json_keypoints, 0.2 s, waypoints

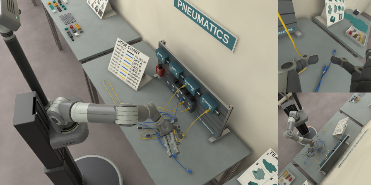R 697 -151 140, 57 -58 -59, -56 -79 24, 34, tips 0 -30 158, 30 124 157, 0 28 160, -30 125 157. Base. Camera 299 -835 1515, 14 63 -76, 97 -24 -2
{"arm": {"points": [628.5, -81.7, 210.9, 711.6, -129.4, 133.8, 681.4, -172.6, 147.1], "thumb": [0.0, -30.0, 158.1], "index": [30.3, 124.3, 156.9], "middle": [0.0, 27.7, 160.3], "ring": [-30.3, 124.5, 157.2]}, "base": [0.0, 0.0, 0.000]}

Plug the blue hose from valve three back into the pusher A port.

{"arm": {"points": [638.4, -132.7, 186.3, 708.4, -191.5, 105.4, 677.6, -223.1, 114.2], "thumb": [0.0, -25.0, 158.1], "index": [30.3, 123.9, 157.3], "middle": [0.0, 22.6, 160.3], "ring": [-30.3, 124.5, 157.4]}}
